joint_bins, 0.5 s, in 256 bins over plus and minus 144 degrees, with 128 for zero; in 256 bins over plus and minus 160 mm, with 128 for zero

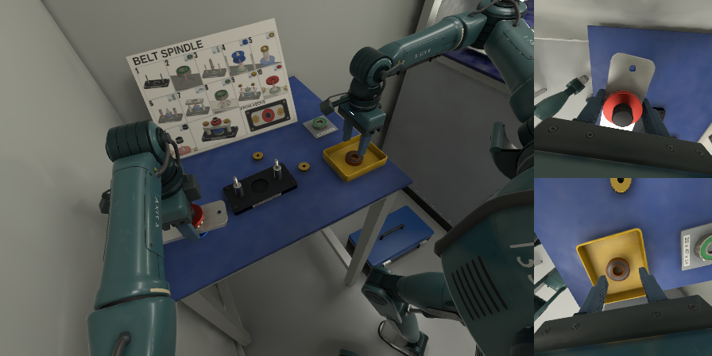R joints 104 69 -102 125 -85 87 1, 365 -272 57, 0 1 -100, 81 -59 0, 53. L joints 97 22 -87 67 -86 97 -88, 564 124 114, 0 -1 -100, 72 -69 1, 58. Torso joints 330. Base. Camera 259 245 545, 40 -50 -77, -85 -51 -11

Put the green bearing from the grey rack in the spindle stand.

130 124 125 110 129 128 113 123 128 128 128 128 128 128 128 111 123 128 128 128
